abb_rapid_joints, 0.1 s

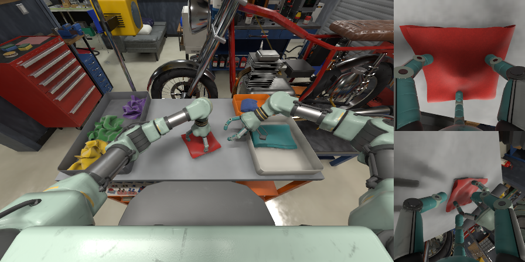R joints 73 50 -90 91 139 -69 -55, 487 -168 966, -10 66 -74, -11 73 67, 56, tips 0 -36 146, 31 18 147, -31 18 147. L joints 58 5 -68 81 99 -125 -107, 495 -21 896, 0 0 -100, 80 -60 0, 108, tips 0 62 146, 54 -31 146, -53 -31 147. Torso joints 461. Base. Head 0 52. Camera 102 -2 1489, 61 0 -79, 0 -100 0
T_ROB_R: MoveAbsJ [73.2,50.4,-90.1,90.6,139.0,-68.9,-54.5], vmax, fine, tool0;
T_ROB_R: g_MoveTo 55.6;
T_ROB_R: Set_thumb [0.0,-35.6,146.3];
T_ROB_R: Set_index [30.8,17.9,147.0];
T_ROB_R: Set_middle [-31.4,17.8,146.5];
T_ROB_L: MoveAbsJ [57.9,5.3,-68.2,81.0,98.8,-125.2,-107.1], vmax, fine, tool0;
T_ROB_L: g_MoveTo 108.1;
T_ROB_L: Set_thumb [0.0,61.8,146.4];
T_ROB_L: Set_index [54.3,-31.3,146.2];
T_ROB_L: Set_middle [-53.3,-31.2,146.5];
Set_torso [460.6];
Set_base [0.0,0.0,0.0];
Set_head [0.0,52.0];

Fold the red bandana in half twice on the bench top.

T_ROB_R: MoveAbsJ [73.1,50.7,-90.1,91.0,138.9,-68.8,-54.5], vmax, fine, tool0;
T_ROB_R: g_MoveTo 55.9;
T_ROB_R: Set_thumb [0.0,-35.4,146.3];
T_ROB_R: Set_index [30.9,18.0,146.9];
T_ROB_R: Set_middle [-31.5,17.8,146.4];
T_ROB_L: MoveAbsJ [57.6,5.5,-68.0,81.1,98.4,-124.7,-106.7], vmax, fine, tool0;
T_ROB_L: g_MoveTo 107.8;
T_ROB_L: Set_thumb [0.0,61.8,146.2];
T_ROB_L: Set_index [53.2,-30.8,147.2];
T_ROB_L: Set_middle [-53.9,-30.9,145.9];
Set_head [-0.1,52.0];
